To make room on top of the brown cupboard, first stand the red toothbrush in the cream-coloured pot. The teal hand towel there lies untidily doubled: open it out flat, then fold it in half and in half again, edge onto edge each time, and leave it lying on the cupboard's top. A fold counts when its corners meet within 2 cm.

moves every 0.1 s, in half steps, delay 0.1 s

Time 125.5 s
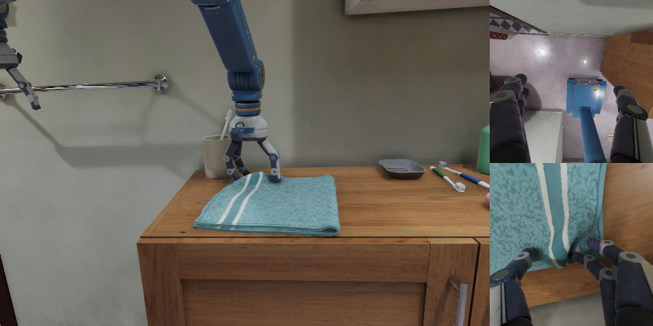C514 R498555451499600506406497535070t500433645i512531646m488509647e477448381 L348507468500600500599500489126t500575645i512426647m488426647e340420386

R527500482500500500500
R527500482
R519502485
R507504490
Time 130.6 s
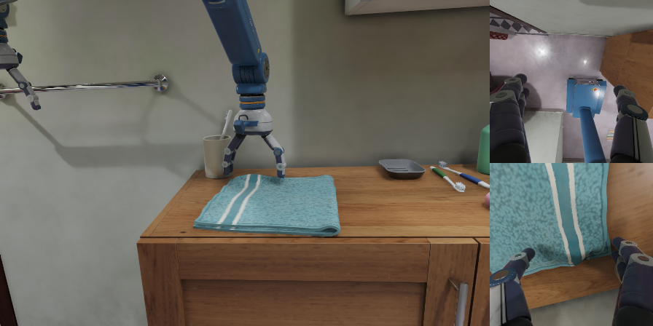C514 R500552449499600501408499540118t500435645i512569647m488571647e478446380 L348507468500600500599500489126t500575645i512426647m488426647e340420386

Ri500512496m500486503
Ri500511495m500486502
Ri500507497m500487501
Rm500490500
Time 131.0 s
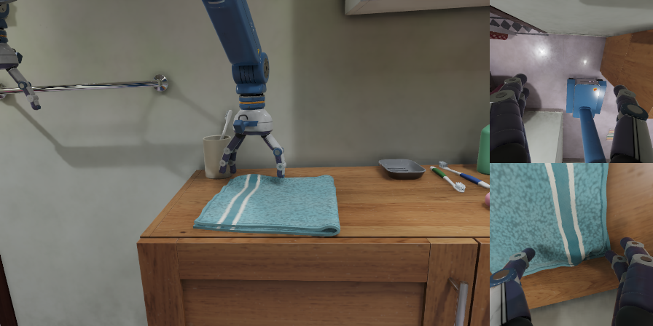C514 R500552449499600501408499540118t500435645i512581643m488559649e478446380 L348507468500600500599500489126t500575645i512426647m488426647e340420386

Rm500492499
Rm500492498
Rm500493498
Rm500494498
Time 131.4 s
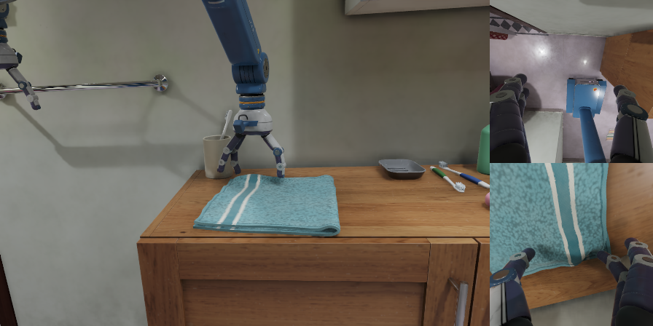C514 R500551448499600501408499540114t500435645i512584642m488547648e478446380 L348507468500600500599500489126t500575645i512426647m488426647e340420386

hold
hold
hold
R504494491501508498500
R507490490501516498500
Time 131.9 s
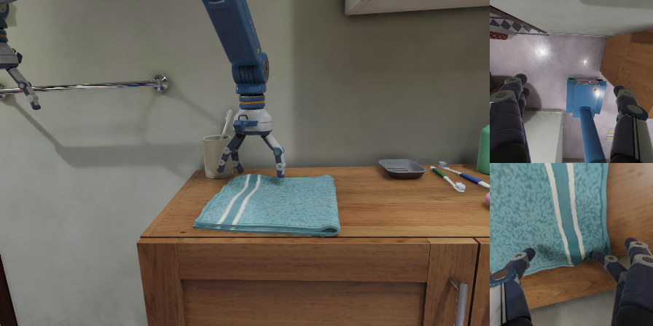C514 R500552448499600501408499540111t500435645i512584642m488541646e478446380 L348507468500600500599500489126t500575645i512426647m488426647e340420386

R510484489498526499500
R512482490498534499500
R511482492499540497500
R509484491501542498500
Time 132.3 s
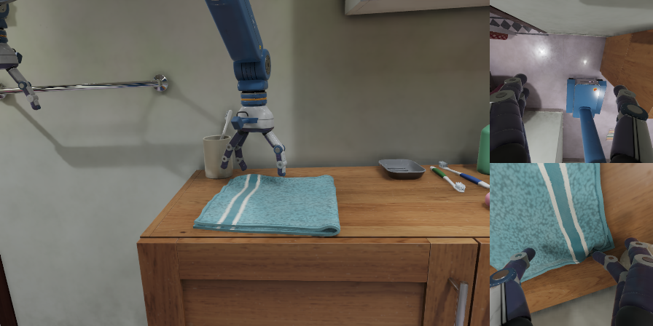C514 R501549448500600500416500554111t500435645i512584642m488541646e479445379 L348507468500600500599500489126t500575645i512426647m488426647e340420386

R507488490500542500500
R504492491500540500500
R502494492498540499500
R501494494501540498500
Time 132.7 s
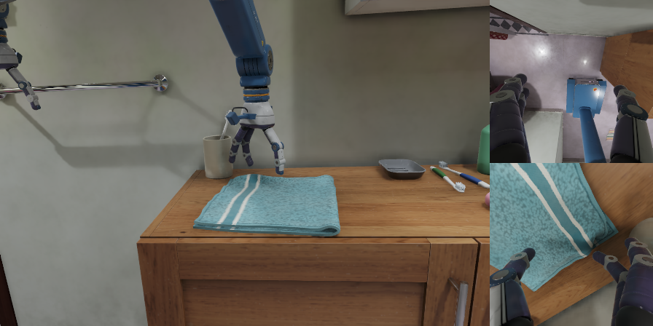C514 R503548448500600500435500576111t500435645i512584642m488541646e480444379 L348507468500600500599500489126t500575645i512426647m488426647e340420386

R501494494501540498500
R503494493501540498500
R502496492500540500500
R502496492500540500500
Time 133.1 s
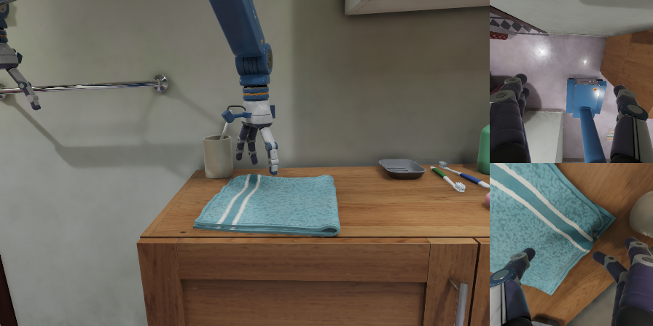C514 R503547448500600500459500591111t500435645i512584642m488541646e479444379 L348507468500600500599500489126t500575645i512426647m488426647e340420386

R502496492500540500500
R503494493500540500500
R503494495501540498500
R501494494501540498500
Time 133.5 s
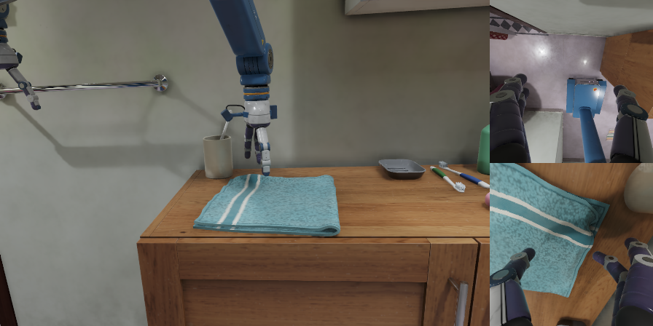C514 R503547448500600500486500599111t500435645i512584642m488541646e479444379 L348507468500600500599500489126t500575645i512426647m488426647e340420386

R502494492500538500500
R502494492500536500500
R502496492500526500500
R500496491501518498500
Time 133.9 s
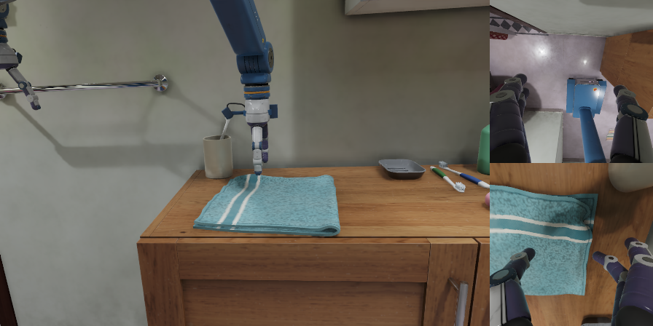C514 R503546449500600500513500599111t500435645i512584642m488541646e479444379 L348507468500600500599500489126t500575645i512426647m488426647e340420386

hold
R502496492
hold
hold
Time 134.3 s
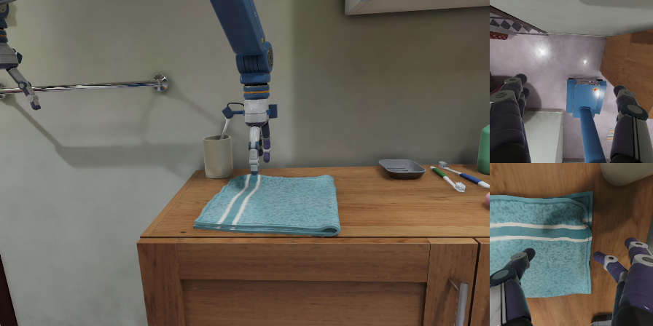C514 R503546449500600500521500598111t500435645i512584642m488541646e479444379 L348507468500600500599500489126t500575645i512426647m488426647e340420386

R502498492500494500500
R500498491500486500500
R500498491498476499500
R500498491498468499500
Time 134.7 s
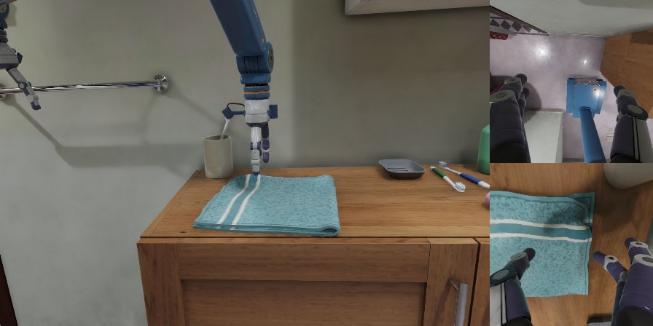C514 R503546449500600500514500599111t500435645i512584642m488541646e479444379 L348507468500600500599500489126t500575645i512426647m488426647e340420386

R500498491500464500500
R500498491500462500500
R501498489500462500500
R499500488500462500500
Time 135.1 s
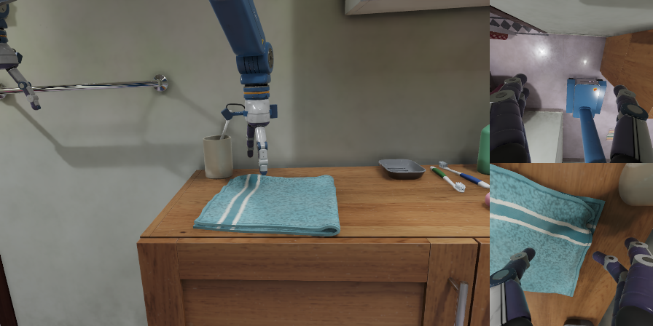C514 R503547449500600500484500599111t500435645i512584642m488541646e479445379 L348507468500600500599500489126t500575645i512426647m488426647e340420386

R500498491500462500500
R500498491501462498500
R500500491501462498500
R500498491498462499500
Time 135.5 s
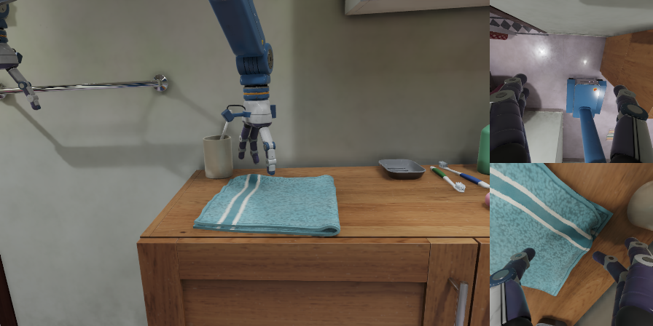C514 R503547449500600500460500592111t500435645i512584642m488541646e479445379 L348507468500600500599500489126t500575645i512426647m488426647e340420386

R500498491498462499500
R500498491500462500500
R498502490500462500500
R497504492500464500500
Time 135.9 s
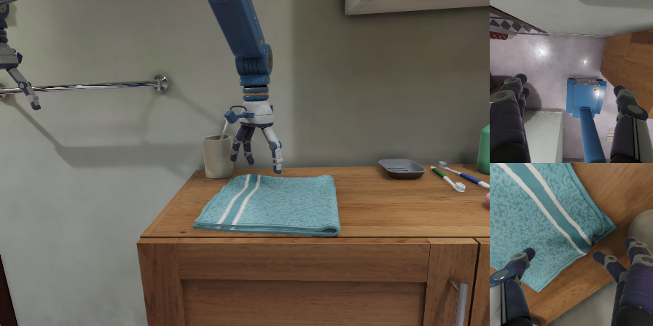C514 R503547449500600500436500577111t500435645i512584642m488541646e479445379 L348507468500600500599500489126t500575645i512426647m488426647e340420386

R496508494501464498500
R495510496501462498500
R494512495503462499500
R493514497503462499500
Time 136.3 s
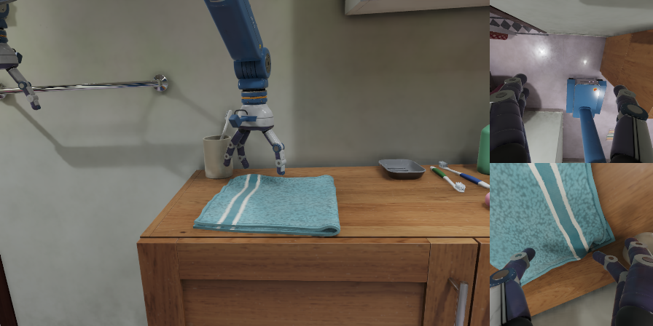C514 R501549450500600500418500557111t500435645i512584642m488541646e478446380 L348507468500600500599500489126t500575645i512426647m488426647e340420386

R494520495502470501500
R495526493500480500500
R497530492
R498526490
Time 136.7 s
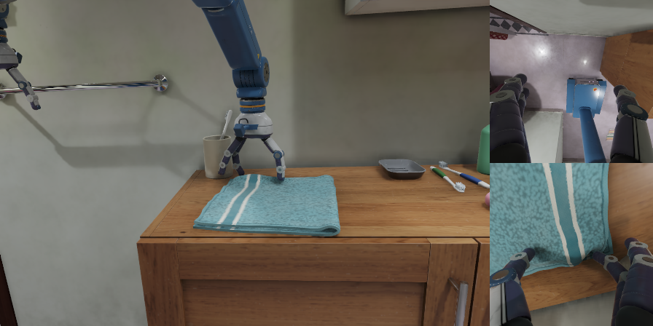C514 R500555450499600501408499540111t500435645i512584642m488541646e477450381 L348507468500600500599500489126t500575645i512426647m488426647e340420386

R499516488500500500500
hold
hold
hold
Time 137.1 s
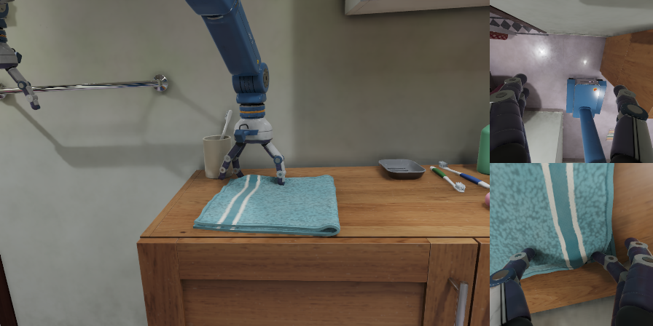C514 R500557451500600501408499539111t500434645i512584642m488541646e477452382 L348507467500600500599500489126t500575645i512426647m488426647e340420386

Rm500510500
Rm500515500
hold
Rm500512500
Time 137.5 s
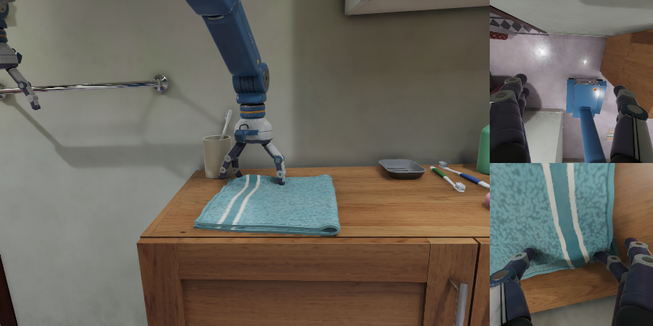C514 R500557451500600502408499539114t500435645i512584642m488549647e477452382 L348507467500600500599500489126t500575645i512426647m488426647e340420386

Rm500509500
Rm500508500
Rm500508500
Rm500508500
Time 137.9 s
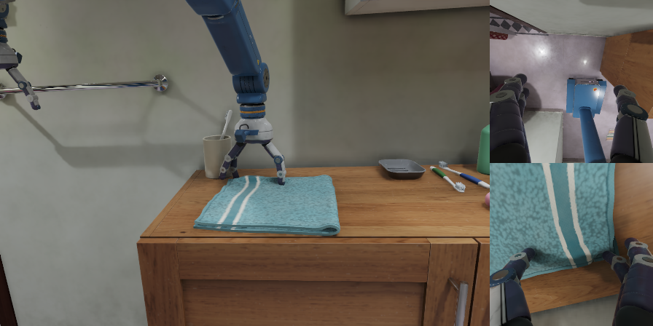C514 R500557451500600502408499539119t500435645i512584642m488557647e477452382 L348507467500600500599500489126t500575645i512426647m488426647e340420386

Rm500508500
Rm500508499
Rm500507499
hold
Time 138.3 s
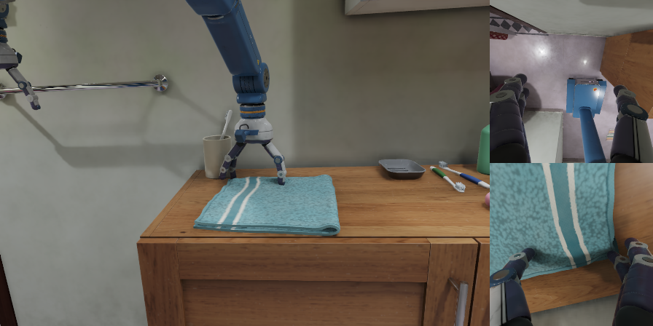C514 R500557451500600502408499539123t500434645i512584642m488565647e477452382 L348507467500600500599500489126t500575645i512426647m488426647e340420386

Rm500503500
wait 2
R499494484
R499482484
R503470486
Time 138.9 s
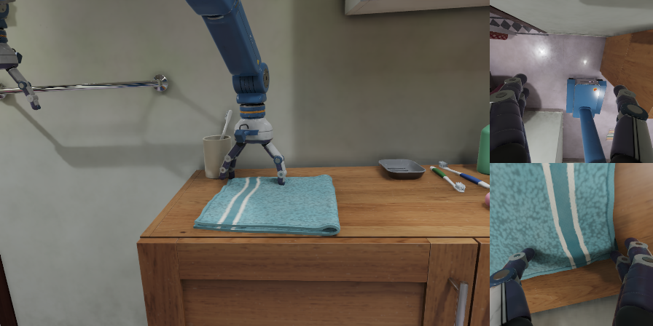C514 R500556451500600501408499539125t500435645i512584642m488569647e477451382 L348507468500600500599500489126t500575645i512426647m488426647e340420386

R504466487
R503476486
hold
hold
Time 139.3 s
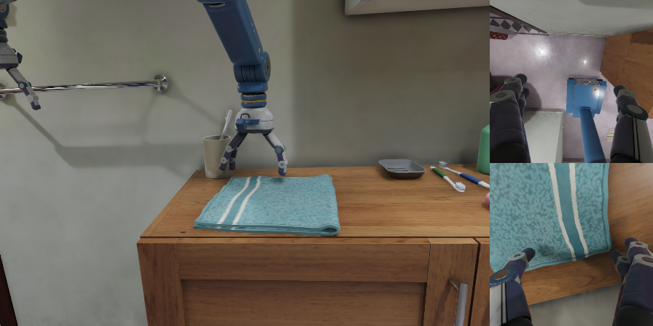C514 R501551451500600502408499539125t500435645i512584642m488569647e478448380 L348507467500600500599500489126t500575645i512426647m488426647e340420386

hold
hold
R502496472501500498500
R505496449501498498500
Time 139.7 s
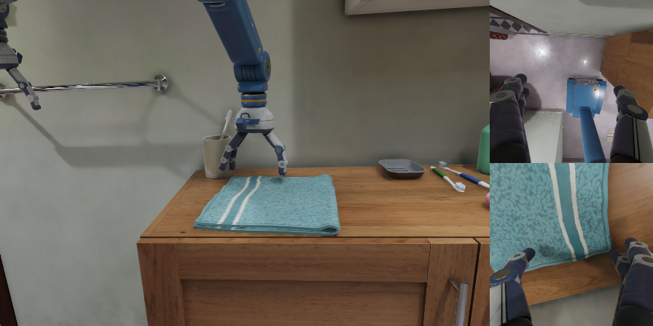C514 R501551451499600501408499539125t500435645i512584642m488569647e478448380 L348507468500600500599500489126t500575645i512426647m488426647e340420386

R509494422500496500500
R509494404498494499500
R509494393498494499500
R510494387498492499500
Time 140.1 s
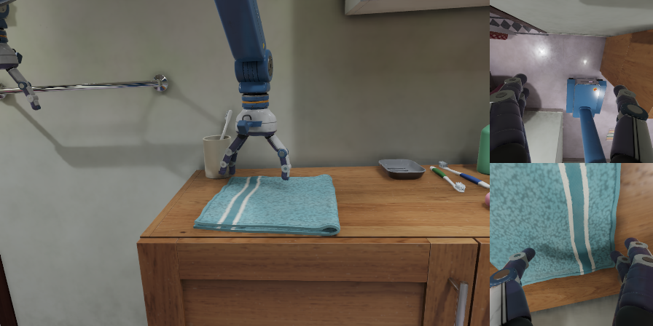C514 R502550435499600501406499535125t500435645i512584642m488569647e486435370 L348507468500600500599500489126t500575645i512426647m488426647e340420387

R511494385498492499500
R511494385496494498500
R509498389496494498500
R509504400496496498500
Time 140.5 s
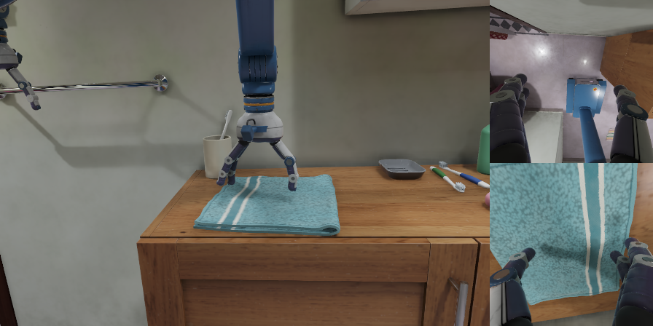C514 R502550417499600502405498530125t500435645i512584642m488569647e497429358 L348507468500600500599500489126t500575645i512426647m488426647e340420387

R507516426496498498500
R504528446
R501530465
R502524477496500498500
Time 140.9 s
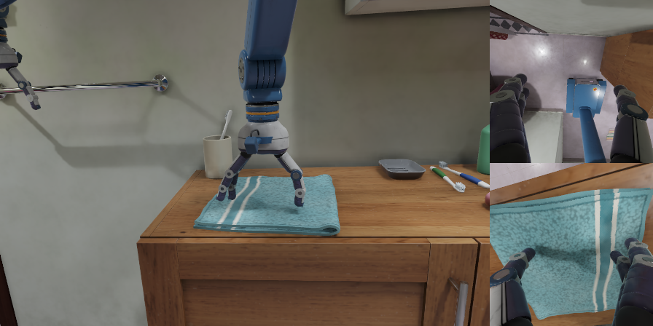C514 R503554403499600502404499528125t500435645i512584642m488569647e508432346 L348507467500600500599500489126t500575645i512426647m488426647e340420387

R503510484
hold
hold
hold
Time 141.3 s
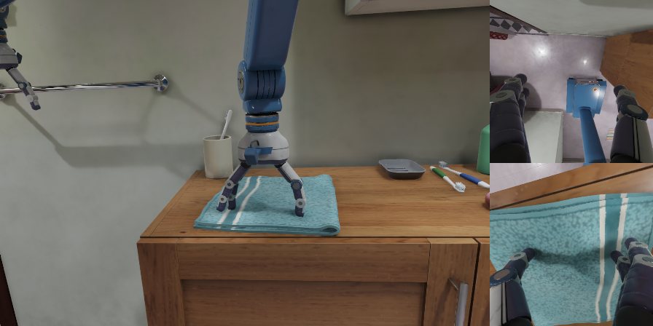C514 R503557402500600500404500528125t500435645i512584642m488570646e508434348 L348507467500600500599500489126t500575645i512426647m488426647e340420386

R501500480
R498498472499498502500
R496498462497496501500
R495500451497494501500
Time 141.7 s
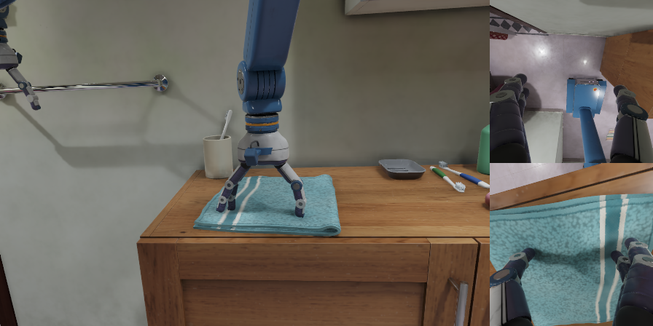C514 R503557401500600501404499527125t500435645i512584642m488570646e509434346 L348507468500600500599500489126t500575645i512426647m488426647e340420387

R494498444497492501500
R492498438497492501500
R494498439497492501500
R495498442497492501500
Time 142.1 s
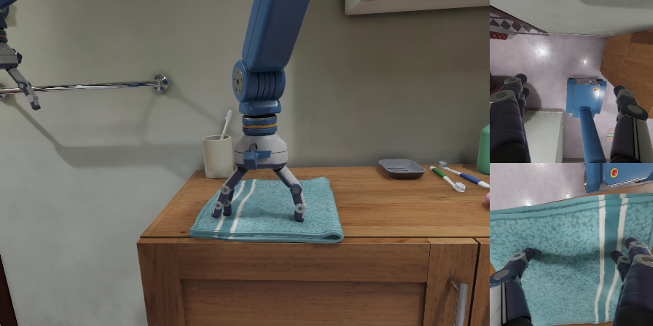C514 R501557393500600500402500521125t500435645i512584642m488570646e517439334 L348507468500600500599500489126t500575645i512426647m488426647e340420387

R497498452
R499498462497498501500
hold
hold
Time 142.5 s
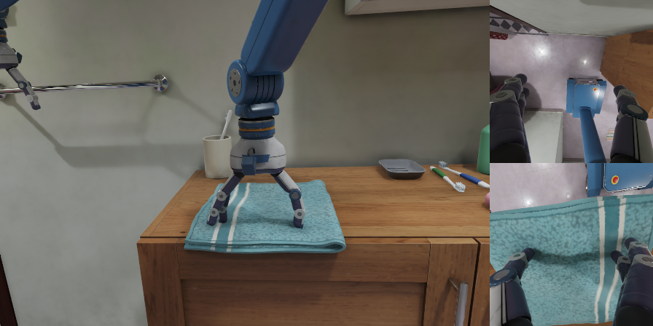C514 R500557388500600501402500518125t500434645i512584642m488570646e520444327 L348507467500600500599500489126t500575645i512426647m488426647e340420387

hold
R504494478 L501494494
R504482478e471450559 L501482494e504534533
R502464477e470430561 L501464494e504516533
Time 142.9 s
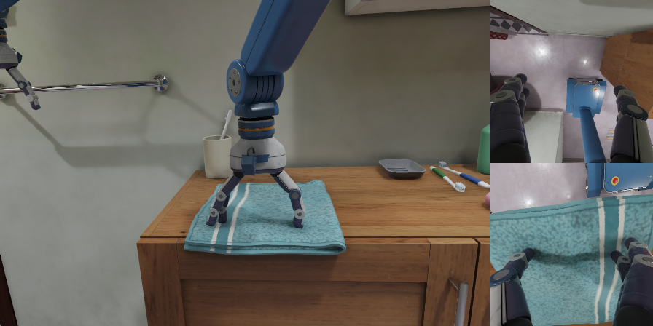C514 R500557388500600500402500518125t500434645i512584642m488570646e521445326 L348507468500600500599500489126t500575645i512426647m488426647e340420386

R503446479e471416559 L499450493e504504533
R503436479e476420546 L497444492e502502532
R503434479e476420544 L499440493e502502532
R502510481e462450588 L501512494e505550540
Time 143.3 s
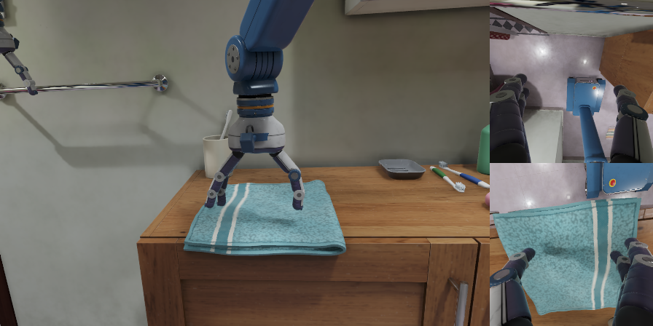C514 R500547388500600500402500518125t500435645i512584642m488569647e521437325 L348496468500600500599500489126t500575645i512426647m488426647e340411386

R505536480e465484576 Le504584538
Re474504550
R503488488
hold
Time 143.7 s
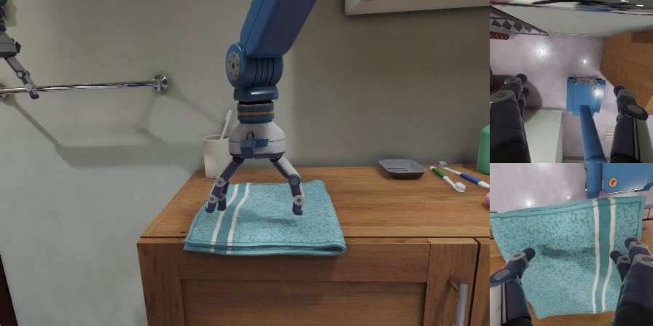C514 R500551389500600500402500518125t500435645i512584642m488569647e520438327 L349501468500600499599500489126t500575645i512426647m488426647e340413386

R503490475 L497492488
R503482479e471452559 L497486492e503538535
R504466482e471434559 L499472497e503522535
R504450482e472418558 L499456497e503508535
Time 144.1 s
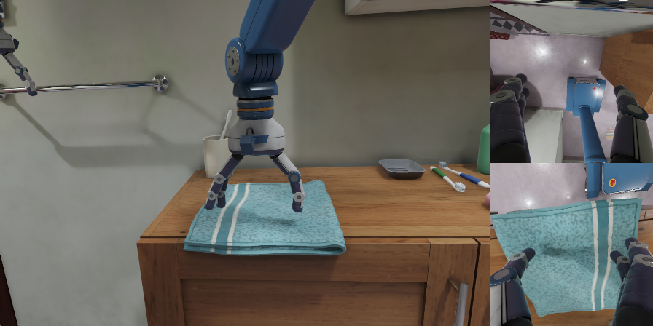C514 R500549388500600500402500518125t500435645i512584642m488569647e521437326 L348498467500600500599500489126t500575645i512426647m488426647e340412386

R504442478e474416554 L499446493e504502533
R504440478e473416556 L498444490e504502533
R504452478e469418563 L500456491e505510536
R505466480e469430563 L500472496e505526536
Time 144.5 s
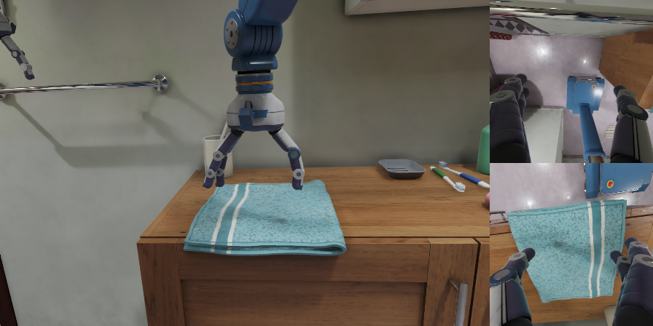C514 R500537388500600500402500518125t500435645i512584642m488569647e521425326 L348486467500600500599500489126t500575645i512426647m488426647e340400386

Re471454559
hold
R503494479
hold
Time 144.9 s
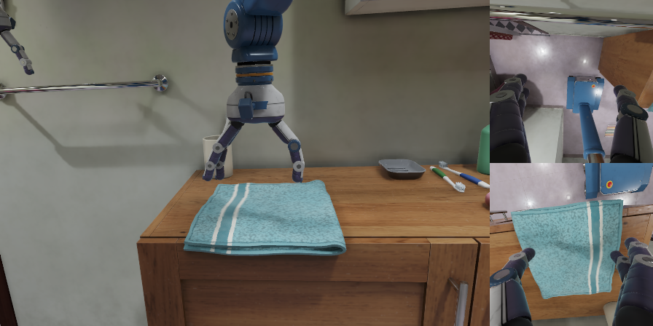C514 R500536388500600500402500518125t500435645i512584642m488569647e521424326 L348486468500600500599500489126t500575645i512426647m488426647e340398386

hold
R502494479500506496500t500507500i500479505m500489500
R500498478503512490500t500509500i500478505m500488500
R496504476505520485500i500480504m500489500
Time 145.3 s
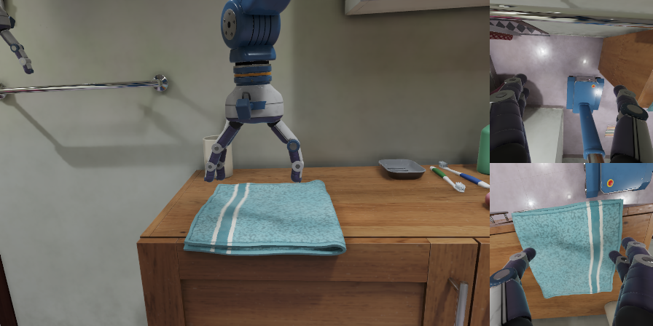C514 R500536388502600501402502520114t500438645i512575645m488564647e521424326 L348486467500600500599500489126t500575645i512426647m488426647e340398386

R493506474509526482500t500505500i500486501m500489500 L499498493
R491506473512530479500t500503500i500487500m500489500
R490508475514530480500t500503500i500488500m500489500
R490510475517530484500t500504500i500488500m500489500
